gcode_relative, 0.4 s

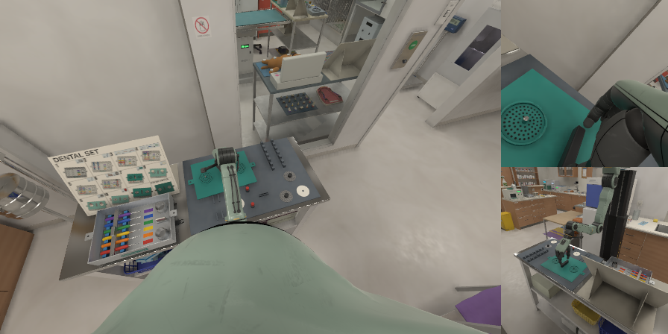R 651 79 926, 0 0 -100, 98 22 0, 40, tips 19 16 148, 19 97 150, 8 52 89, -14 48 80. Base. Camera 102 -8 1699, 57 -6 -82, -11 -99 0

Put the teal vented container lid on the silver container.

G91 G1 X0.1 Y0.1 Z-2.2 A0.0 B0.0 C0.0 S62.4
M100 (thumb) -0.1 -10.9 0.1
M100 (index) -0.1 10.3 0.1
